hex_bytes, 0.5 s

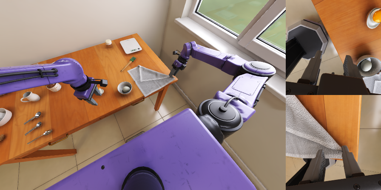R 235 586 505, -28 95 -17, 78 33 54, 36. L -244 448 221, 0 100 0, 13 0 99, 47. Camera 1390, 0 88 48, 100 0 0

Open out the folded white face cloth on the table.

9D549E8166966FC269A6C8008008008008008007FC
